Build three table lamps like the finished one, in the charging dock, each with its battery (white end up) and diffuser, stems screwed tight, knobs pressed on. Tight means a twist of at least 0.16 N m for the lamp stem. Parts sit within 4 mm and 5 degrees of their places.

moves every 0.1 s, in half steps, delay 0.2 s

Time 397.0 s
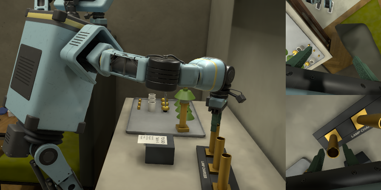C516 R576603511499600501464501407048e518539461 L440540666500600500436500577110e363476671

R500500500500438500500
R500500500500438500500
R500500500500438500500
R500500500500438500500
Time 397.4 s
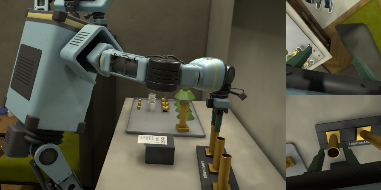C516 R576602511499600501511501401048e519540461 L440540666500600500436500577110e363476671

R500500500500438500500
R500500500500438500500
R500500500500440500500
R500500500500438500500
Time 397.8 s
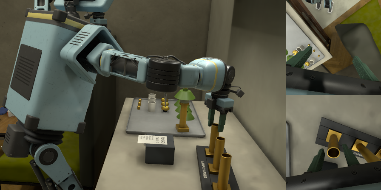C516 R576602511499600500554501416048e519540461 L440540666500600500436500577110e363476671

R500500500500438500500
R500500500500440500500
R500500500500438500500
R500500500500448500500
